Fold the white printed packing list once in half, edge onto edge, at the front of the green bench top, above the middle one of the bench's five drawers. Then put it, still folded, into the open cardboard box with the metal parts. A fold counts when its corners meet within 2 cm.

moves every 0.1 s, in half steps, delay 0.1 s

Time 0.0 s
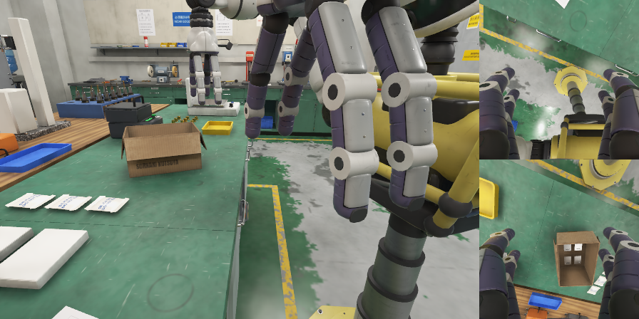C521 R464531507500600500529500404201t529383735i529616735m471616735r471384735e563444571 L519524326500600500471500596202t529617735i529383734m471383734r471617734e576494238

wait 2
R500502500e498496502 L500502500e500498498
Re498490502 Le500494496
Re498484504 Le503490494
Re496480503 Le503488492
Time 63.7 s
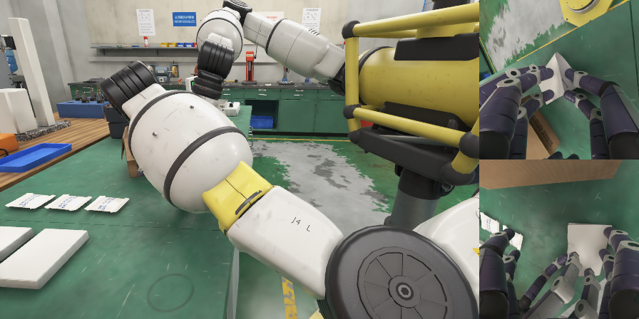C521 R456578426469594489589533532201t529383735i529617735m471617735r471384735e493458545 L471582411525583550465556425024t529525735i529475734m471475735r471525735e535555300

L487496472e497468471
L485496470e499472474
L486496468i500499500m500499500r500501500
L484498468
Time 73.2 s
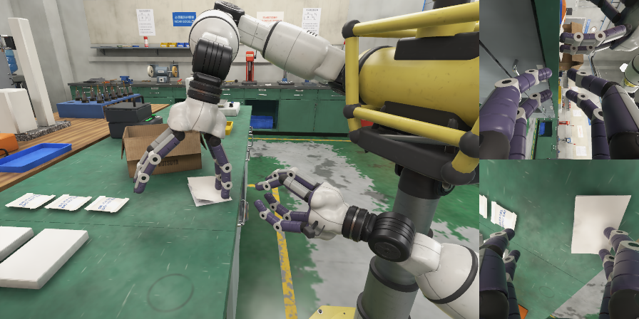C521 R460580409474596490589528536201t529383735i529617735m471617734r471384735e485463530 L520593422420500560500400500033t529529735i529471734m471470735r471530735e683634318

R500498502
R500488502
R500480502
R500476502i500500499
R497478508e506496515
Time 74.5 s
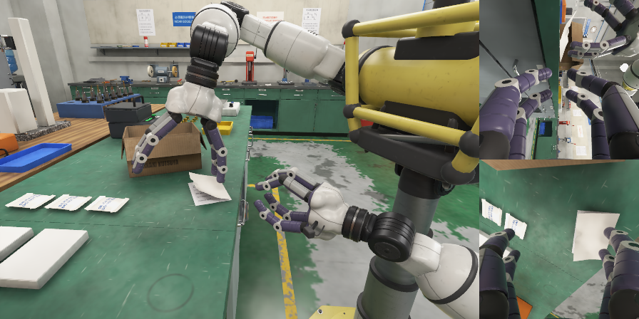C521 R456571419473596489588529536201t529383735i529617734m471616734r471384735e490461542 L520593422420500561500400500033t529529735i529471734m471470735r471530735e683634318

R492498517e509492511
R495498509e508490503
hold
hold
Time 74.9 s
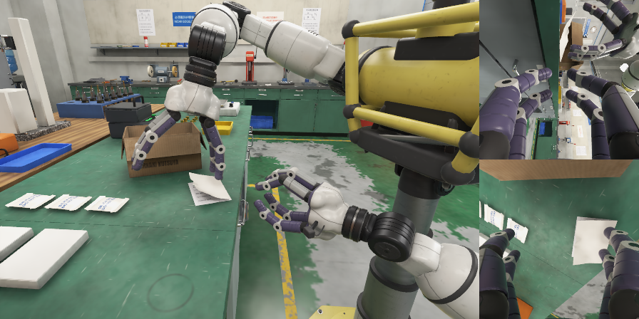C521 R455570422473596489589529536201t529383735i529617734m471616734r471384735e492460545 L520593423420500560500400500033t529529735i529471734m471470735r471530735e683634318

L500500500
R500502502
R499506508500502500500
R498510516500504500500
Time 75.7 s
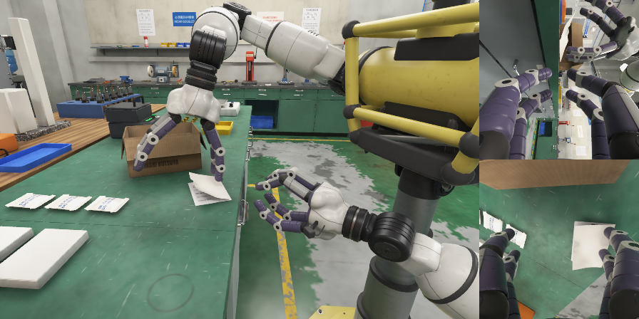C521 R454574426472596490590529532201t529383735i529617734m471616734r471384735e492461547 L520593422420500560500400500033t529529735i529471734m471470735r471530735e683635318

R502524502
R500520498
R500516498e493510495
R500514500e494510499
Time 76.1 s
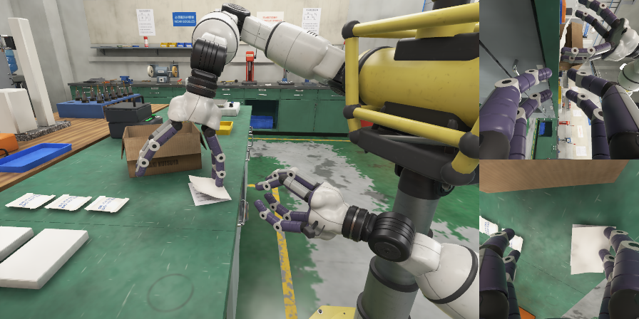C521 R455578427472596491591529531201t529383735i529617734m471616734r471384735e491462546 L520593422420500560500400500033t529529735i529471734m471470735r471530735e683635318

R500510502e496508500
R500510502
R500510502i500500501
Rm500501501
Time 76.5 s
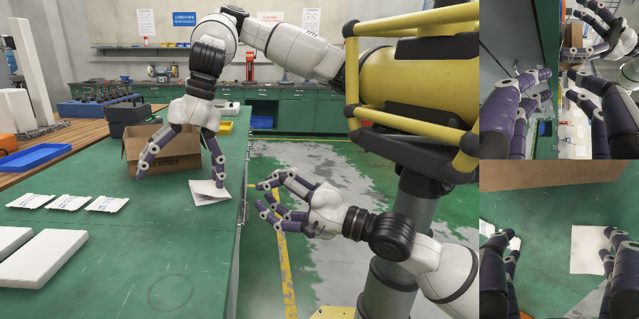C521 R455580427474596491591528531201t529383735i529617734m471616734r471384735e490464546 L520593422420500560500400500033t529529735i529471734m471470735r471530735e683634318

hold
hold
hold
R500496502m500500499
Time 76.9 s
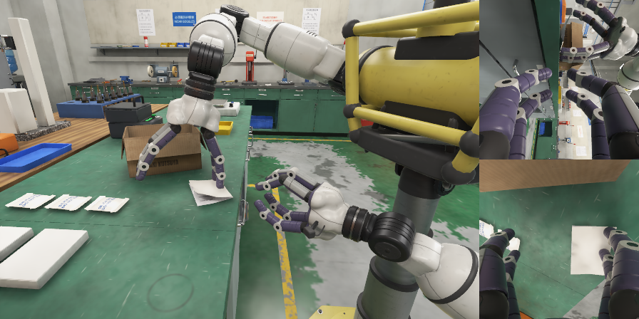C521 R455580427475596492591526531201t529383735i529617735m471617735r471384735e490464545 L520593422420500560500400500033t529529735i529471734m471470735r471530735e683634318

R498486500
R500478498
R503478494
R506486485
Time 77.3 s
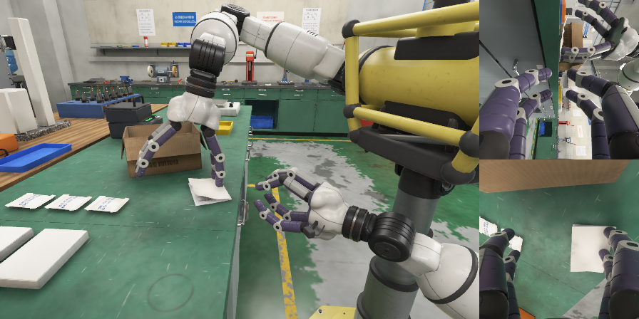C521 R455577427473596491591529531201t529383735i529617735m471617734r471384735e491462546 L520593422420500560500400500033t529529735i529471734m471470735r471530735e683634318

R509494473
R510500469e490498469
R509506475
R506514487
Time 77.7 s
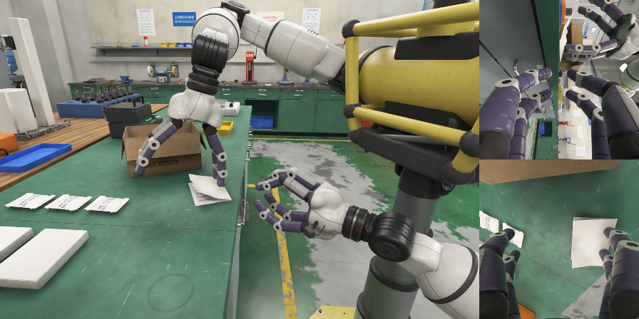C521 R456575422472596491591529531201t529383735i529617735m471617734r471384735e490460542 L520593422420500560500400500033t529529735i529471734m471470735r471530735e684634318

R502520496
R500520500
R500518500
R500510500
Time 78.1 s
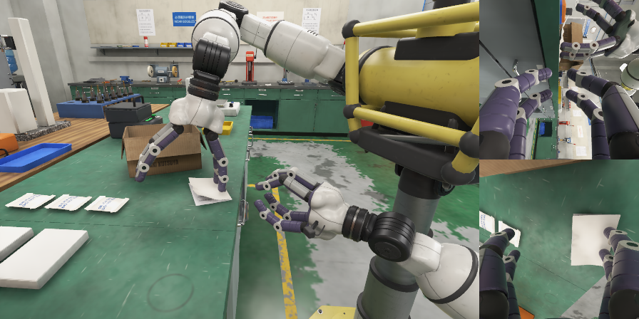C521 R457579420472596491591529531201t529383735i529617735m471617734r471384735e489461539 L520593422420500560500400500033t529529735i529471734m471470735r471530735e683634318

R500512500i500499500
hold
Ri500500499
hold
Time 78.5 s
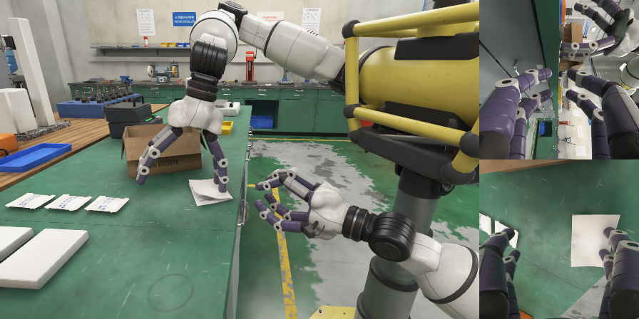C521 R457580420475596492591527531201t529383735i529617735m471617734r471384735e488462538 L520593422420500560500400500033t529529735i529471734m471470735r471530735e683634318

hold
R498496502
R500486500
R500478500e505494507
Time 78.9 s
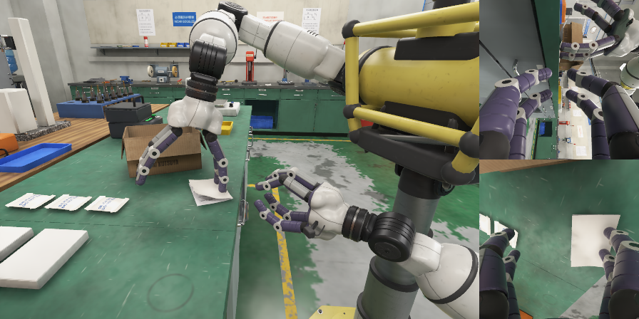C521 R457580420475596492591527531201t529383735i529617734m471617734r471384735e489462539 L520593422420500560500400500033t529529735i529471734m471470735r471530735e683634318

R500478496e504494502
R503486488e499494490
R506492481e496494479
R509500477e495496475
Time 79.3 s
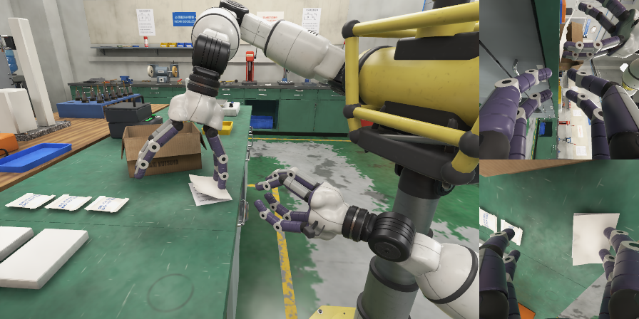C521 R457576419472596491591529531201t529383735i529617734m471617734r471384735e489460539 L520593423420500560500400500033t529529735i529471734m471470735r471530735e683634318

R506508481e493500477
R503516490e494506485
R500518496e495508493
R500520500
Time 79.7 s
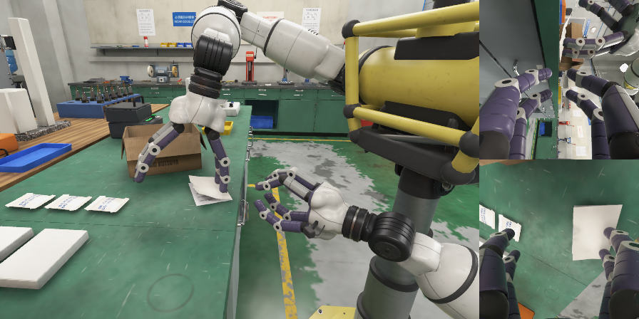C521 R458577415472596491591529531201t529383735i529617734m471617734r471384735e488460535 L520593422420500560500400500033t529529735i529471734m471470735r471530735e683634318

R498514500
R500510500
R502510500i500500501
Rm500499501
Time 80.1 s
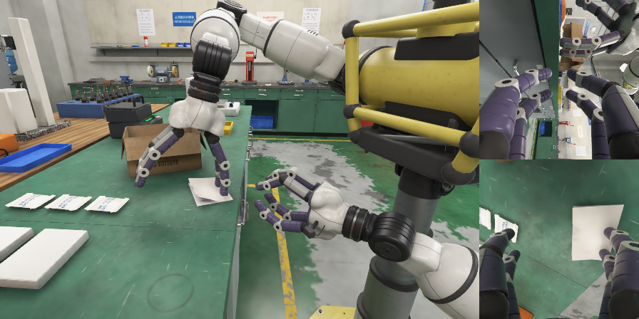C521 R459580415474596491591528531201t529383735i529617734m471617734r471384735e487461534 L520593422420500560500400500033t529529735i529471734m471470735r471530735e683634318

hold
hold
R498500502
R500490502
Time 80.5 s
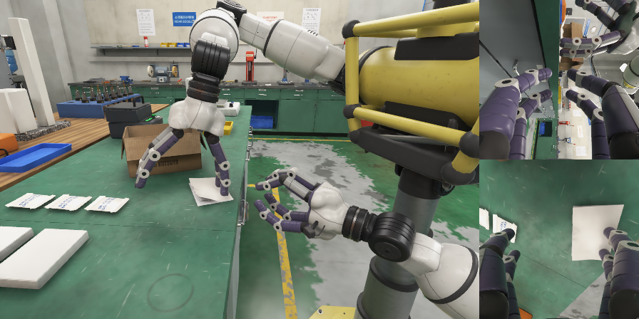C521 R459580415475596492591527531201t529383735i529617735m471617735r471384735e487461534 L520593422420500560500400500033t529529735i529471734m471470735r471530735e683634318

R500480500
R500472498
R496470498e505490505
R494472499e504494502
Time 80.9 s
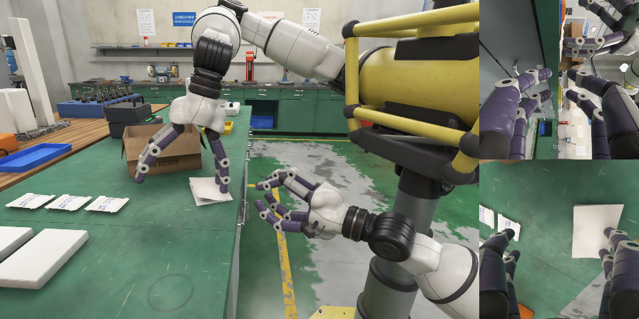C521 R459576415472596491591529531201t529383735i529617735m471616735r471384735e489459535 L520593422420500560500400500033t529529735i529471734m471470735r471530735e683634318

R494476499e504494500
R496480498e504494498
hold
hold
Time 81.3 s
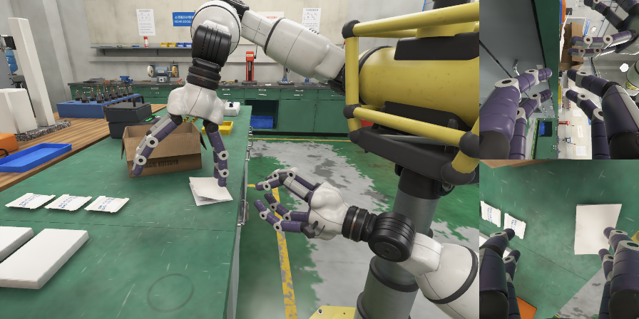C521 R458571415472596491591529531201t529383735i529617735m471616735r471384735e490458536 L520593422420500560500400500033t529529735i529471734m471470735r471530735e683634318

R500500500
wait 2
R498500498
R495502489500500504500
R492502481497500508500
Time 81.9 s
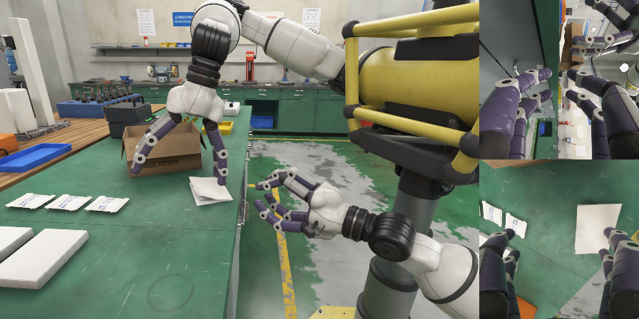C521 R457570415472596491591529531201t529383735i529617735m471616735r471384735e490457536 L520593422420500560500400500033t529529735i529471734m471470735r471530735e683634318

R490502479497500512500
R492504483497500512500
R495510489497500508500
R495518493e490516497
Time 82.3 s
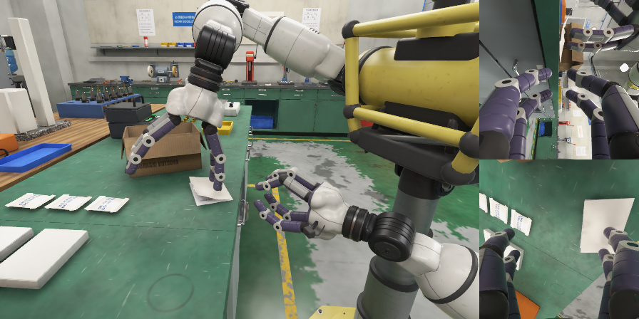C521 R455571411466593489588536530201t529383735i529617735m471616735r471384735e489456532 L520593422420500560500400500033t529529735i529471734m471470735r471530735e683634318

R497526496e486526498
R498530496e486528498
R500526498e490520499
R500514500e496512502
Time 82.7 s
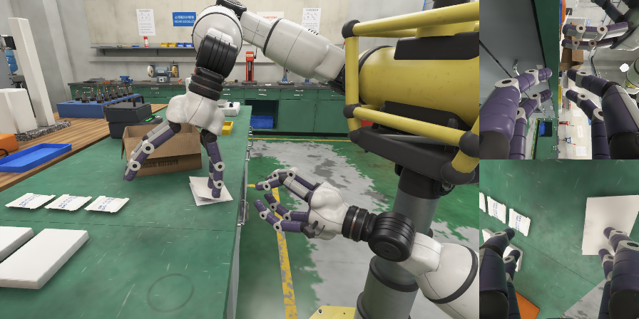C521 R455576409465593489588537530201t529383735i529617735m471616735r471384735e487460531 L520593422420500560500400500033t529529735i529471734m471470735r471530735e683634318

R500510502
R500512502
Ri500500499m500501499
R500510502
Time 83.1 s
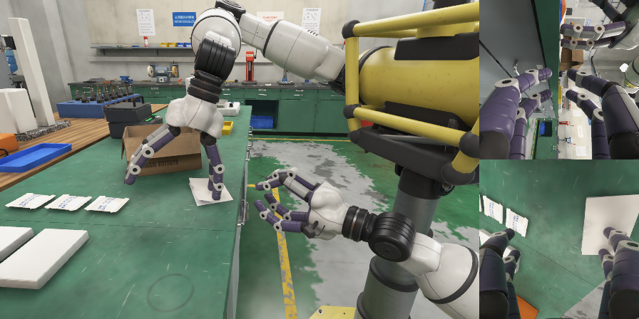C521 R455577409466594489589535530201t529383735i529616735m471616735r471384735e486462531 L520593422420500560500400500033t529529735i529471734m471470735r471530735e683634318

Ri500501499
Rm500502499
Ri500502500
Rm500502499
hold
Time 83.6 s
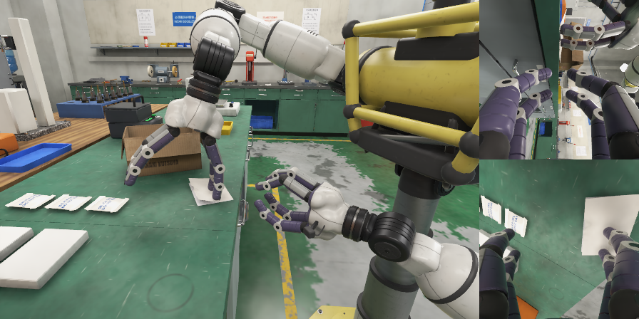C521 R455578409467594489589535530201t529383735i529616734m471616734r471384735e486462531 L520593422420500560500400500033t529529735i529471734m471470735r471530735e683634318

hold
R500500502m500500501
R498490502i500502499
R498480500i500502499
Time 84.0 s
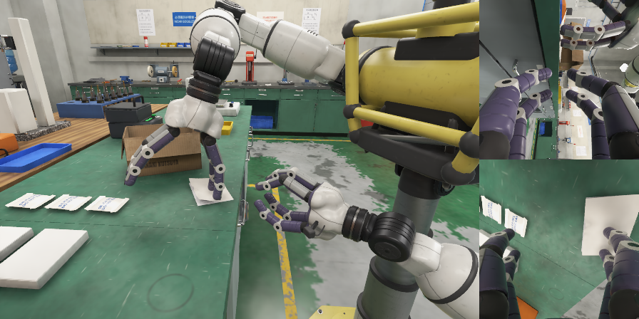C521 R455577409467594489589535530201t529383735i529617735m471618734r471384735e486462530 L520593422420500560500400500033t529529735i529471734m471470735r471530735e683634318

R502472500i500501500m500499500
R506472503500500498500i500499500
R507472507e505494509
R507476507502500496500
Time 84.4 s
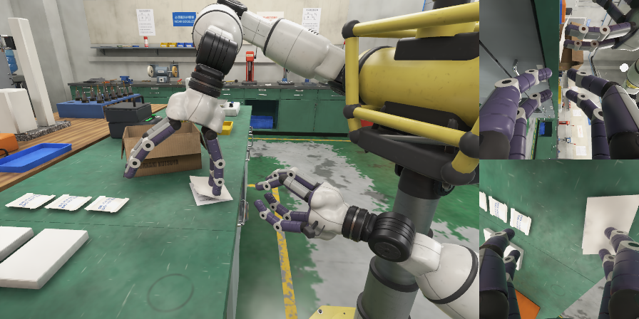C521 R455573410465593488588536530201t529383735i529618734m471617735r471384735e488459532 L520593422420500560500400500033t529529735i529471734m471470735r471530735e683634318

R509484507502500496500
R505492505
hold
hold
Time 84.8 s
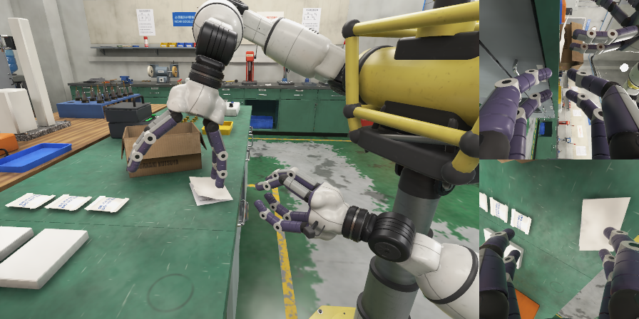C521 R457569411467594489589534530201t529383735i529617734m471617734r471384735e489458534 L520593422420500560500400500033t529529735i529471734m471470735r471530735e683634318

hold
hold
hold
R503500494498492500500
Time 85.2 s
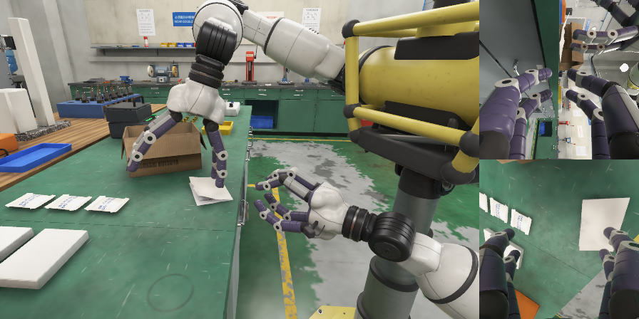C521 R457569411468594490589534530201t529383735i529617734m471617734r471384735e489458533 L520593422420500560500400500033t529529735i529471734m471470735r471530735e683634318

R506498487498486502500
R508498485498482504500
R508498481498478504500
R510498481498476502500
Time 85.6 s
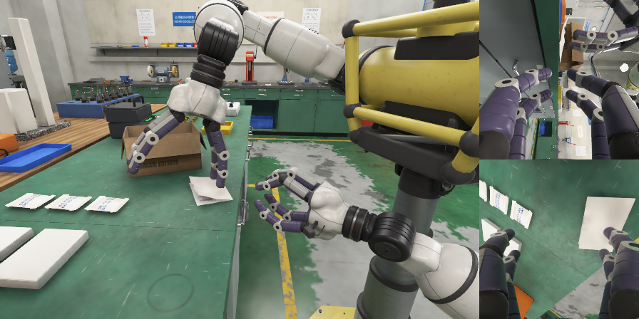C521 R458568408467593485585536539201t529383735i529617734m471617734r471384735e489458534 L520593422420500560500400500033t529529735i529471734m471470735r471530735e683634318

R511500479496476502500e498516514
R511500477496476503500e496520516
R511498479496474503500e498514514
R509496479496472503500e507494511
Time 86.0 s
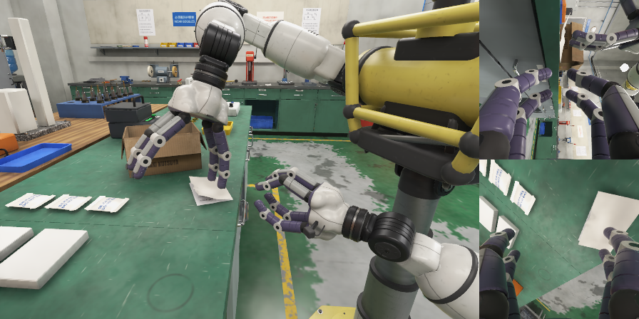C521 R460568403469592478575538554201t529383735i529617734m471617734r471384735e488461536 L520593422420500560500400500033t529529735i529471734m471470735r471530735e683634318

R508500481496472503500e511482507
R510500481496472503500e509490511
R510500481496474503500
R508500483496474502500
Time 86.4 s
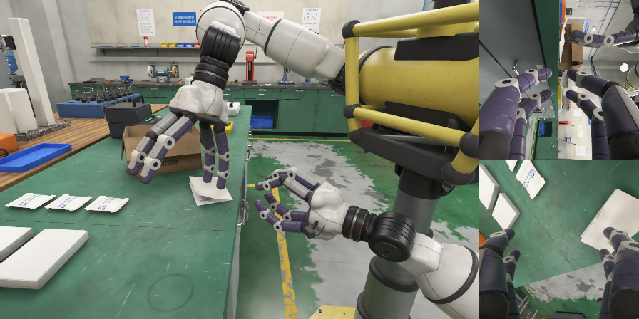C521 R462568399472591470561541568201t529383735i529617734m471617734r471384735e489459537 L520593422420500560500400500033t529529735i529471734m471470735r471530735e683634318

R508502481494472501500
R510508483494474503500
R510516487494478503500e499512512
R507520491494484501500e503500508
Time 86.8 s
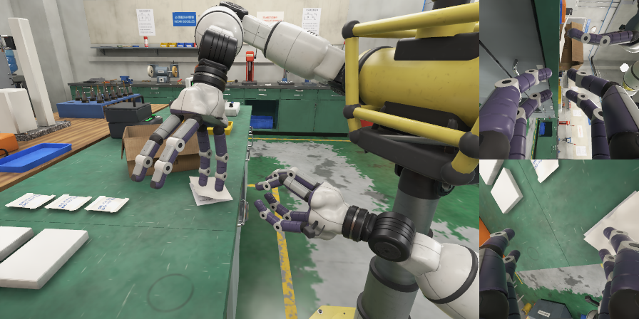C521 R465569394477589462545545577201t529383735i529617734m471617734r471384735e489462540 L520593423420500560500400500033t529529735i529471734m471470735r471530735e683634318

R502520496496488500500e503496504
R502520500
R500516500498500500500
R502512500
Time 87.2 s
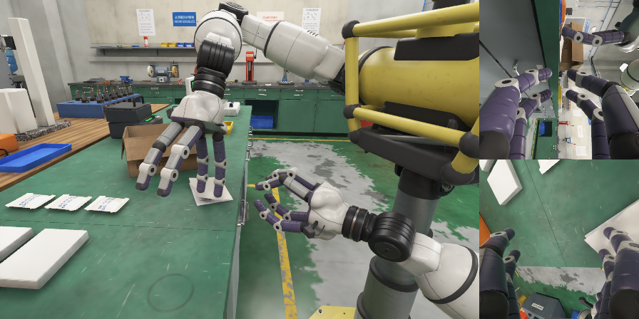C521 R465573393479589458539547579201t529383735i529617734m471617734r471384735e489462540 L520593422420500560500400500033t529529735i529471734m471470735r471530735e683634318

R500506502
hold
hold
hold
R502502498498496500500
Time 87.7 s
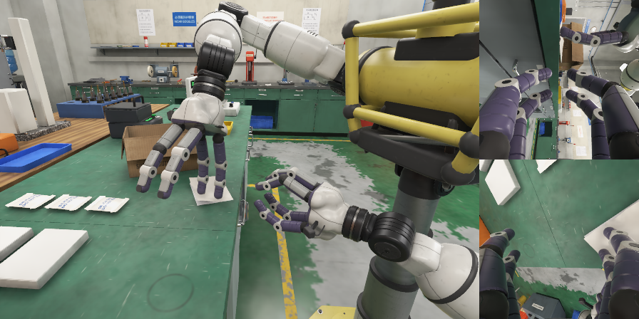C521 R465574393479589459540546579201t529383735i529616734m471617734r471384735e489462540 L520593422420500560500400500033t529529735i529471734m471470735r471530735e683634318

R506502497498490502500
R513502495498482502500i500501501
R517502496498476500500
R521504496498472500500e501506512
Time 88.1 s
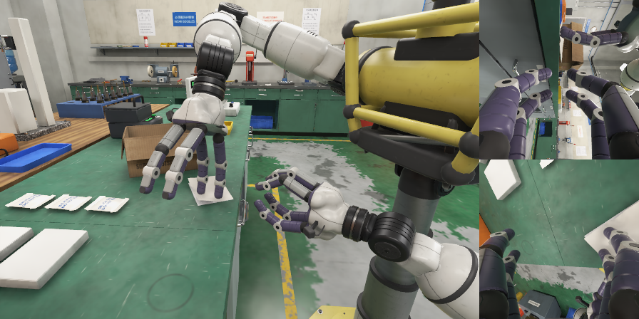C521 R467574393482589457534546582201t529383735i529617734m471616735r471384735e489463540 L520593422420500560500400500033t529529735i529471734m471470735r471530735e683634318

R525504497498470500500e505496509
R527502495496468500500e503506512
R526500499496470500500i500499500
R526500501496470500500e500512516
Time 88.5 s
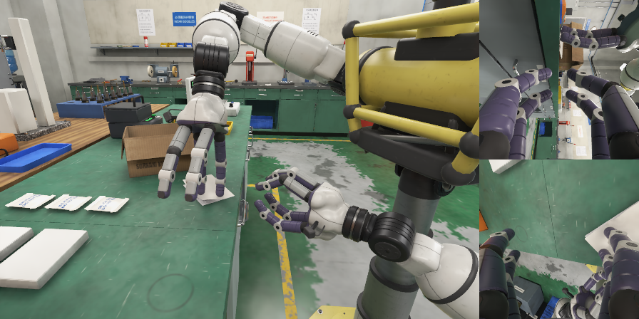C521 R473574392492589455515546588201t529383735i529618735m471617734r471384735e489462541 L520593422420500560500400500033t529529735i529471734m471470735r471530735e683635318

R528502503496472498500e503502510
R522500503496478498500
R518500504498484498500i500499499
R512502503498492498500
